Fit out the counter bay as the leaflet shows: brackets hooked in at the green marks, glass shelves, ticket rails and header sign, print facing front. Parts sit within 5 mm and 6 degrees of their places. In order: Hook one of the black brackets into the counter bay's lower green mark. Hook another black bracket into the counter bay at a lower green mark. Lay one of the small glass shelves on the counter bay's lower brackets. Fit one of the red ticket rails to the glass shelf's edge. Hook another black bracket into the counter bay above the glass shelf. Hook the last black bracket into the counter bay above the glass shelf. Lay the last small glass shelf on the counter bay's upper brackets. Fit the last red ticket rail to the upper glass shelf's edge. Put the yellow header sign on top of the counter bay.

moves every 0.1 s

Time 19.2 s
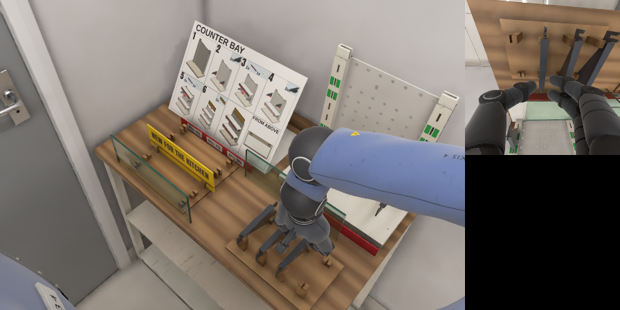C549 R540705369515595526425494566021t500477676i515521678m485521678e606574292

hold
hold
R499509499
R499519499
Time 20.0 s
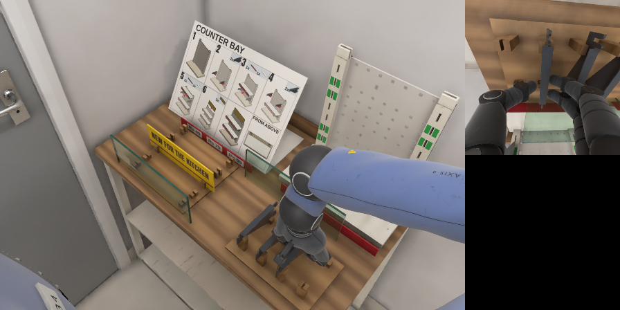C549 R540717369515595526425494566021t500477676i515521678m485521678e606582294

hold
R498501499
hold
hold
Rt500504500i500496500m500496500
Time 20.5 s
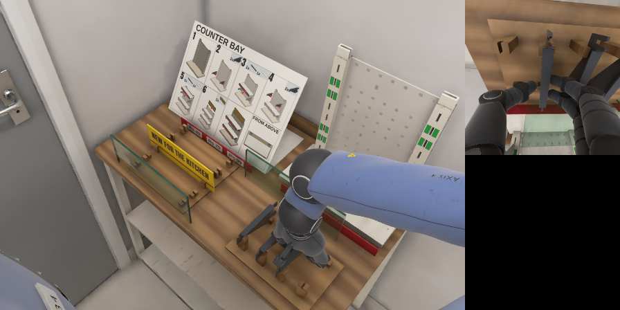C549 R540718368515595526425494566021t500478676i515521678m485521678e607584293

Ri500495500
Rt500504500m500496500
Rt500504500i500495500m500496500
Rt500504500i500495500m500496500
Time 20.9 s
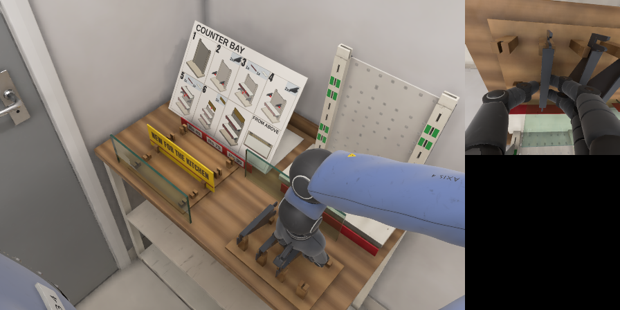C549 R540718368515595526425494566010t500483676i515515678m485516678e607584293

Rt500504500i500495500m500496500
Rt500504500i500495500m500495500
Rt500504500i500495500m500496500
Rt500504500i500499500m500495500
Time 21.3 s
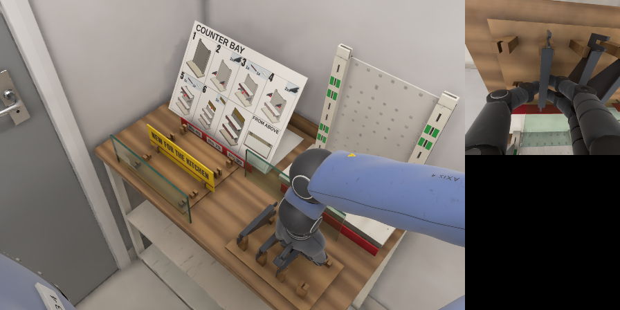C549 R540718368515595526425494566001t500488676i515511679m485511678e607584293

Rt500504500m500501500
Rt500503498i500495498m500497498
Rt500511495i500489496m500491496
Rt500517491i500483493m500484493
Rt500518490i500483492m500484493
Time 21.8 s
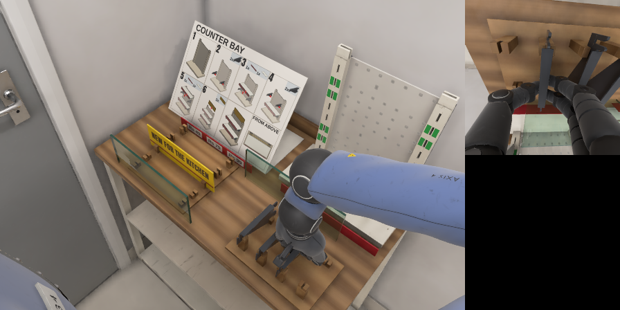C549 R540718368515595526425494566000t500490676i515510678m485510677e607584293

Rt500519490i500483492
hold
R499496500t500518491
R499487500
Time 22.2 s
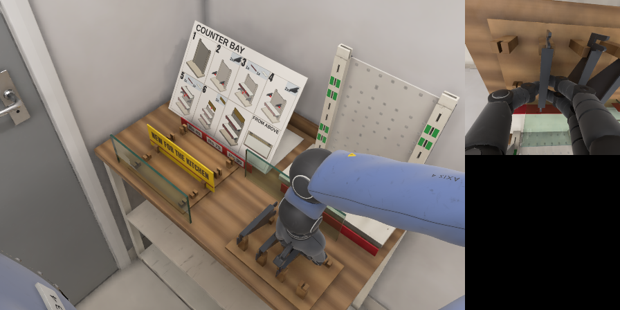C549 R540718368515595526425494566000t500490676i515510678m485510677e607583293

R499476501
R498466501
R498460503e499470493
R495454508e496465498
